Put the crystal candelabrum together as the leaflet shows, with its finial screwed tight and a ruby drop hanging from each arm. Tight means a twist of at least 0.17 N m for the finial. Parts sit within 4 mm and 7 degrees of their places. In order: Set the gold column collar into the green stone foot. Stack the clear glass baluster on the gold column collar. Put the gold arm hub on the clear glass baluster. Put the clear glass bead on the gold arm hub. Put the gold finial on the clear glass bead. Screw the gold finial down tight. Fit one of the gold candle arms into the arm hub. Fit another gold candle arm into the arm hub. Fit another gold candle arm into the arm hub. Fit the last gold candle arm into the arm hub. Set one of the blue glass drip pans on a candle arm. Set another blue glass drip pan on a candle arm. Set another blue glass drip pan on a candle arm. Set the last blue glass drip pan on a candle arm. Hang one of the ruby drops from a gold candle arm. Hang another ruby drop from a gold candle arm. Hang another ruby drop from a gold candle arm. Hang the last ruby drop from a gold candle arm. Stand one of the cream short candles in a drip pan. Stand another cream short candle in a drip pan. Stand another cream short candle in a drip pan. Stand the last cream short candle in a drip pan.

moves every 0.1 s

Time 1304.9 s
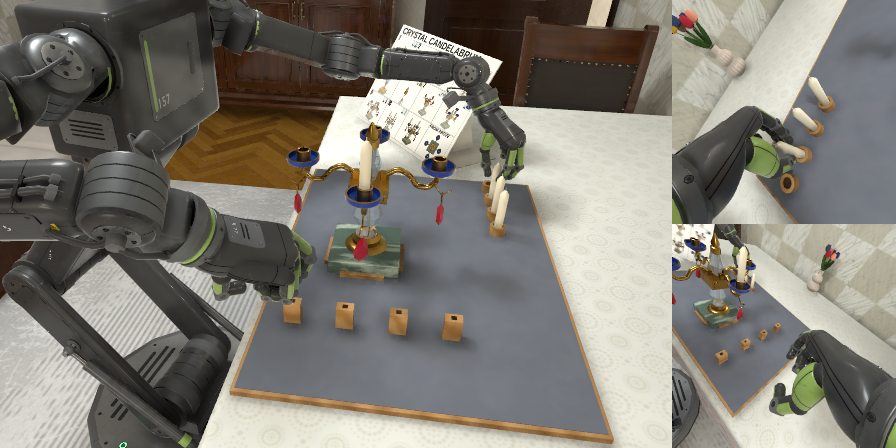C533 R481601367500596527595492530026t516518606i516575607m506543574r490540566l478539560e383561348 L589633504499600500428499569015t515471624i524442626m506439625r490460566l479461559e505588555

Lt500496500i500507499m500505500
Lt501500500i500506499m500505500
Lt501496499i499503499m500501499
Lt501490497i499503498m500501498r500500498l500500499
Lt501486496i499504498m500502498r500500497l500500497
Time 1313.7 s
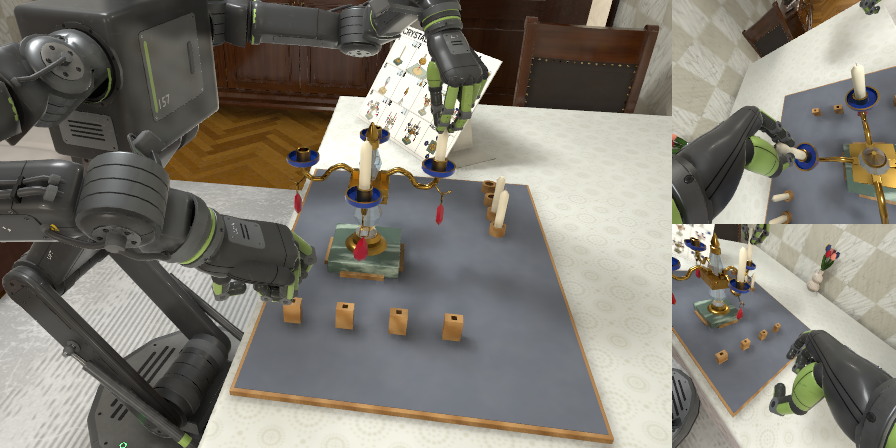C533 R481601367500596527595492530026t516518606i516575607m506543574r490540566l478539560e383561348 L545582450498600500463499593008t514468624i524447625m506442625r490457556l478458551e514569537

hold
hold
hold
L499501502
L499503502
L499504501
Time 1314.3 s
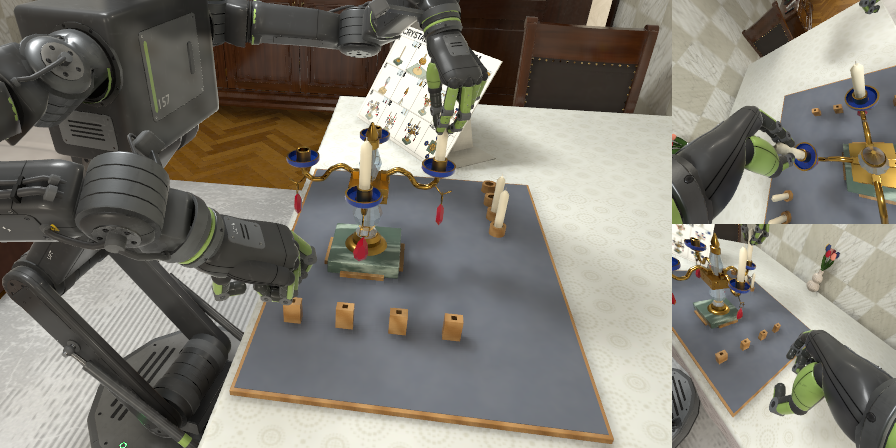C533 R481601367500596527595492530026t516518606i516575607m506543574r490540566l478539560e383561348 L545583450498600500463499593008t514468624i524447625m506442625r490457556l478458551e514569537

L499505501
L499505501
L499505502
L499505502
L499505502
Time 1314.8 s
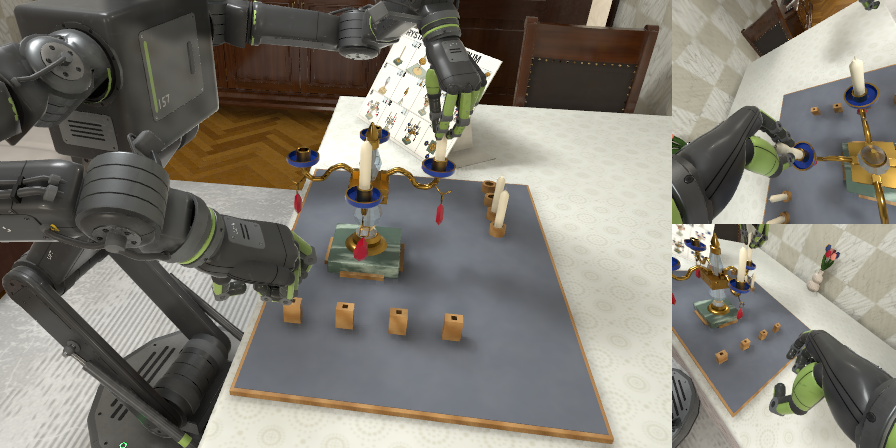C533 R481601367500596527595492530026t516518606i516575607m506543574r490540566l478539560e383561348 L545586450498600500463499593008t514468624i524447625m506442625r490457556l478458551e513571537

L499504501
L499503501
hold
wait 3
L499501502t501495499i500502500m500503499
L499500502t499500500i500500501m500501500
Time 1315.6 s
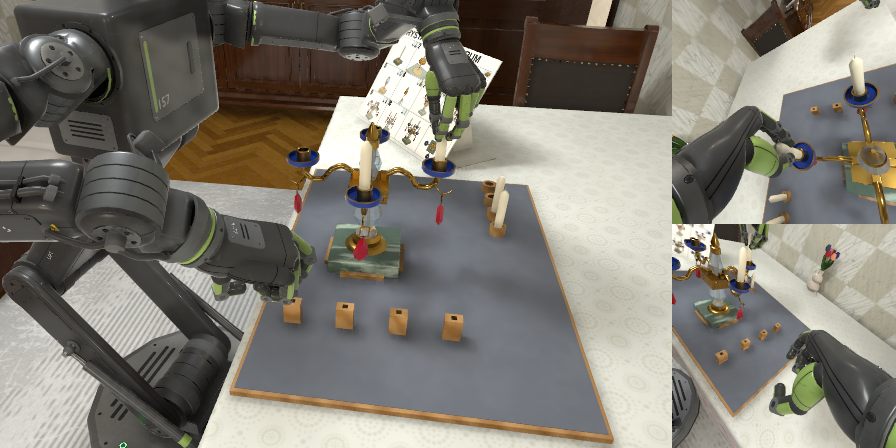C533 R481601367500596527595492530026t516518606i516575607m506543574r490540566l478539560e383561348 L545586450498600500463499593008t514468624i524447626m506442625r490457556l478458551e513571537

Lt500502500i500498500m500498500
Lt500504500i500494500m500496500
Lt500510500i501482500m500489500r500501502l500501502
Lt501514500i500479499m500484500r501503503l500501504
Lt501509500m500488500r500502506l500501503
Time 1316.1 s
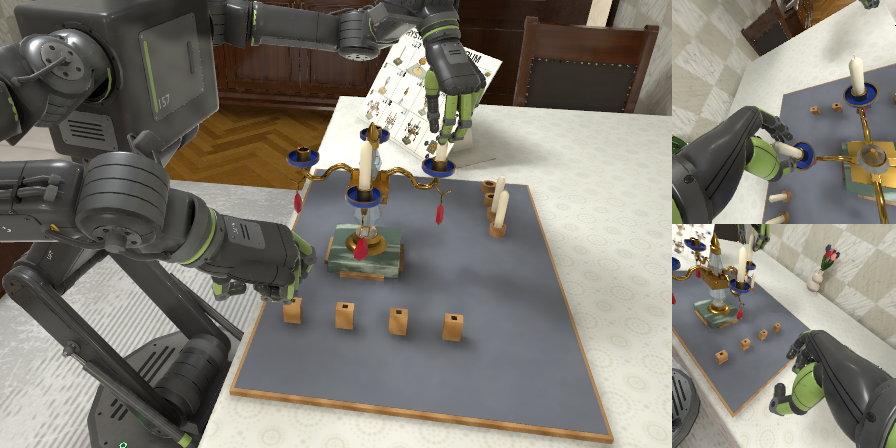C533 R481601367500596527595492530026t516518606i516575607m506543574r490540566l478539560e383561348 L545586450498600500463499593033t514479624i524431626m506430625r490459558l478459553e513571537

Lt501503500i499494499r500501503l501501505
Lr500500502
Lr500500502l501501503
L499498501l500500502
L499494501r500500502
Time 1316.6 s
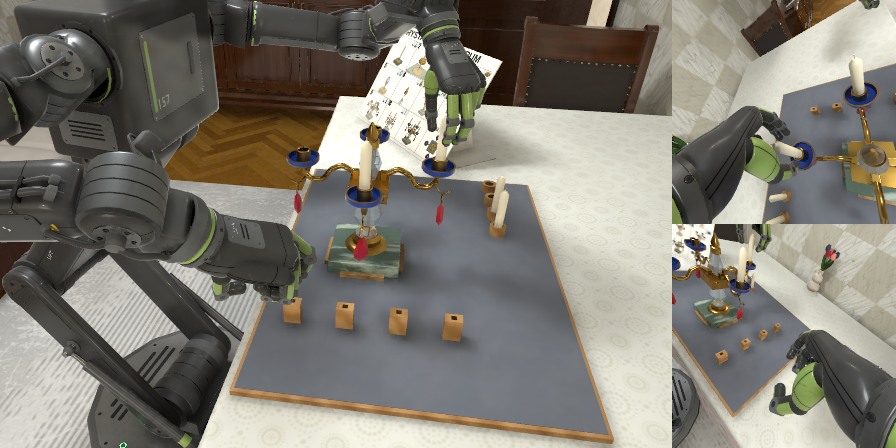C533 R481601367500596527595492530026t516518606i516575607m506543574r490540566l478539560e383561348 L545586450498600500463499593042t515482624i524425625m506424625r490460563l479461559e513571537

L500487501r500500502l500500501
L500479501r500500502
L499475501r500500502
L499477501
L499483502
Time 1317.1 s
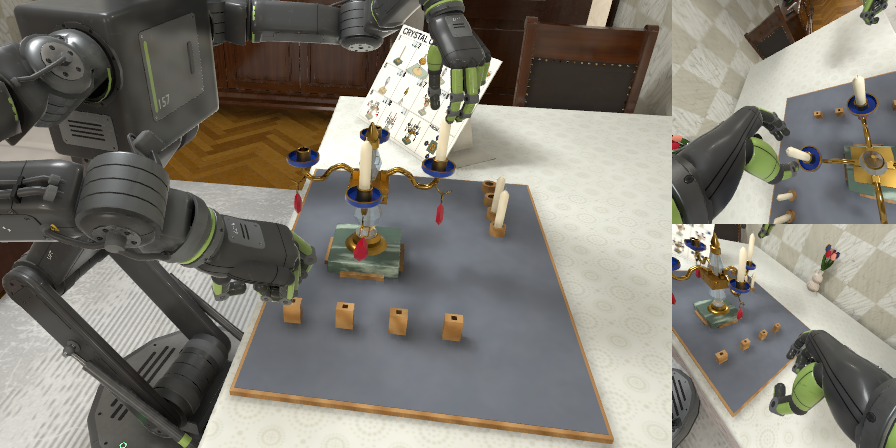C533 R481601367500596527595492530026t516518606i516575607m506543574r490540566l478539560e383561348 L545575450498600500463499593042t515482624i524425625m506424625r490460566l479461560e514565535

L499490502
L499496501
hold
hold
hold
L503500505500499499500
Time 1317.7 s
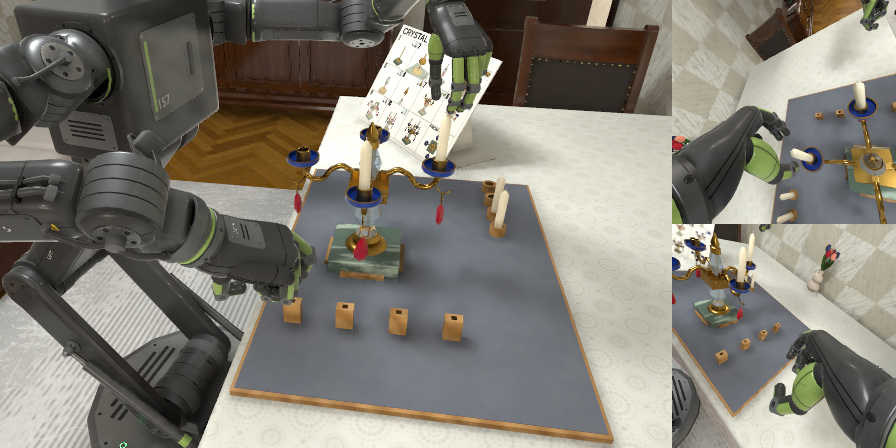C533 R481601367500596527595492530026t516518606i516575607m506543574r490540566l478539560e383561348 L545572450498600500463499593042t515482624i524425625m506424625r490460566l479461560e514563534

L508500508500498499500
L515500514500496500500
L521501520500494500500
L526503526500492500500
L528507528499492500500
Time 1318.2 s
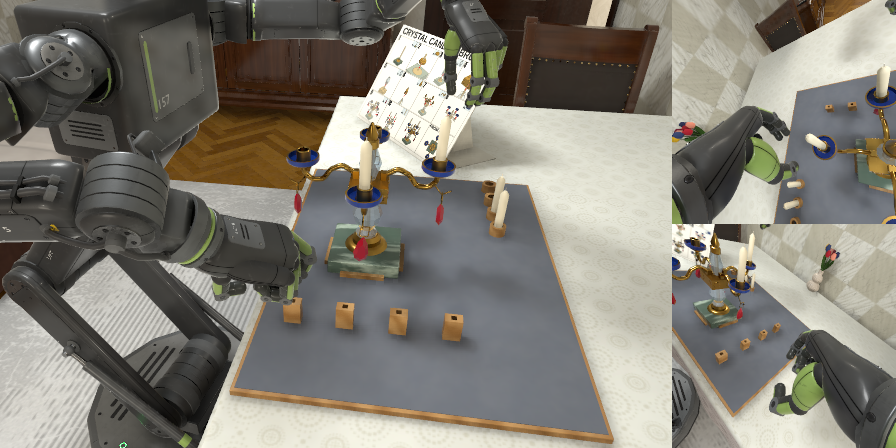C533 R481601367500596527595492530026t516518606i516575607m506543574r490540566l478539560e383561348 L554572458498600500455499589042t515482624i524425625m506424625r490460566l479461560e514563538

L528514529499492500500
L527519528500492500500
L525523526501492500500
L524525525500493499500e498504512
L524527525500494499500
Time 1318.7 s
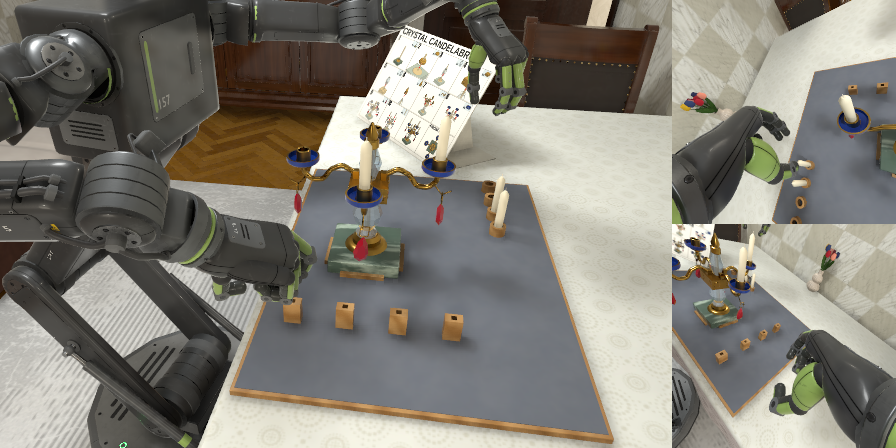C533 R481601367500596527595492530026t516518606i516575607m506543574r490540566l478539560e383561348 L569582472498600500443499582042t515482624i524425625m506424625r490460566l479461560e513567545

L524526525500493500500
L523527525500493500500
R499501501 L522530525500493499500
L520532523500494499500
L518533520500494500500
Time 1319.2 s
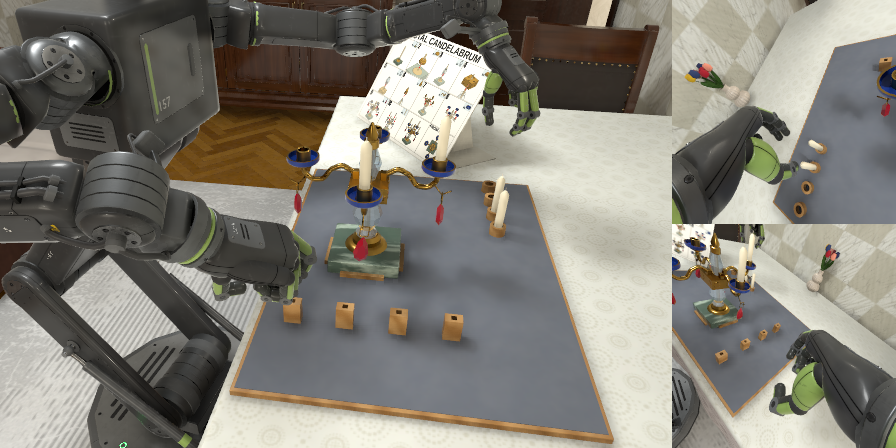C533 R481601367500596527595492530026t516518606i516575607m506543574r490540566l478539560e383562348 L582598484499600500433499574042t515482624i524425625m506424625r490460566l479461560e511573549

L514535516500494500500
L510537513500496499500
L506537509500497499500
L503533505
L501523502500499500500
